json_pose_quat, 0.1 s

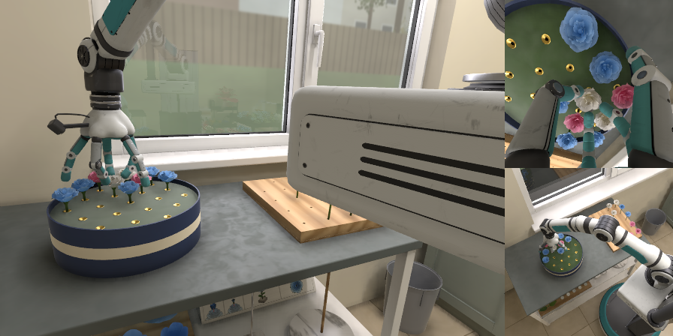R 701 230 136, 1 1 -100, 75 -66 -1, 38, tips 0 -26 146, 88 -29 145, 16 22 147, -16 22 146, -89 -29 145. Base. Camera 8 370 347, 76 -59 -28, -61 -79 3
{"arm": {"position": [0.701, 0.230, 0.136], "rotation": [0.005, -0.911, -0.412, -0.006], "gripper": 0.038, "thumb": [0.000, -0.026, 0.146], "index": [0.088, -0.029, 0.145], "middle": [0.016, 0.022, 0.147], "ring": [-0.016, 0.022, 0.146], "little": [-0.089, -0.029, 0.145]}, "base": [0.000, 0.000, 0.000]}

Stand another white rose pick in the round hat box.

{"arm": {"position": [0.702, 0.230, 0.134], "gripper": 0.023, "thumb": [0.000, -0.020, 0.144], "index": [0.089, -0.029, 0.145], "middle": [0.012, 0.016, 0.145], "ring": [-0.013, 0.017, 0.144]}}
